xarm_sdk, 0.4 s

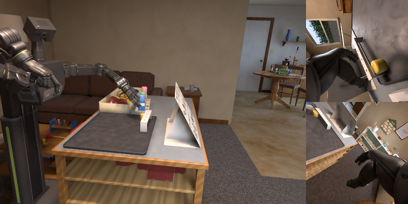R 384 -473 333, 0 0 -100, 96 29 0, 56, tips 13 5 105, 20 74 105, 5 74 105, -9 34 55, -18 33 50. L 606 201 112, 73 17 -66, -22 97 0, 64, tips 13 -1 105, 20 -77 105, 5 -77 106, -8 -34 56, -18 -33 50. Base. Camera 839 -1154 521, -10 96 -27, 99 11 4
right.set_servo_cartesian([383.8, -472.8, 332.9, -179.9, 0.1, 107.1])
right.set_gripper_position(593)
right.move_thumb(12.9, 4.8, 104.7)
right.move_index(20.3, 73.5, 105.4)
right.move_middle(5.1, 73.8, 105.2)
right.move_ring(-8.6, 33.6, 55.1)
right.move_little(-17.9, 32.8, 49.8)
left.set_servo_cartesian([605.6, 201.3, 111.5, -180.0, 48.6, -167.0])
left.set_gripper_position(670)
left.move_thumb(12.9, -0.9, 104.5)
left.move_index(20.1, -77.1, 105.4)
left.move_middle(5.1, -77.0, 105.5)
left.move_ring(-8.4, -33.7, 55.7)
left.move_little(-17.8, -32.5, 50.1)
base.move(0.0, 0.0, 0.0)

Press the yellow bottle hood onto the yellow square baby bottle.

right.set_servo_cartesian([383.7, -472.5, 332.9, -179.9, 0.1, 107.1])
right.set_gripper_position(595)
right.move_thumb(13.0, 4.8, 104.7)
right.move_index(20.3, 73.5, 105.3)
right.move_ring(-8.7, 33.8, 55.2)
right.move_little(-17.5, 33.0, 49.7)
left.set_servo_cartesian([605.7, 192.5, 67.4, -180.1, 50.0, -167.8])
left.set_gripper_position(672)
left.move_thumb(13.1, -1.0, 104.5)
left.move_index(20.1, -77.2, 105.4)
left.move_middle(5.1, -76.4, 105.5)
left.move_little(-17.6, -32.5, 50.2)
base.move(0.0, -0.1, 0.0)
